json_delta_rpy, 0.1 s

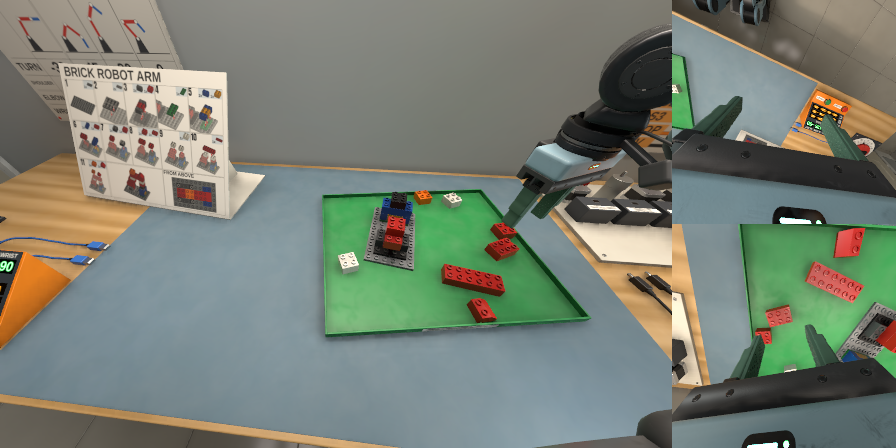R 491 -356 109, 1 1 -100, -24 97 0, 57. L 333 350 319, 0 0 -100, 0 100 0, 110. Base. Head -5 45. Camera 242 -7 368, 70 -6 -71, -9 -100 0

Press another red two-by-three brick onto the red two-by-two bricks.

{"right": {"position": {"x": -0.1, "y": -1.5, "z": -16.2}}}
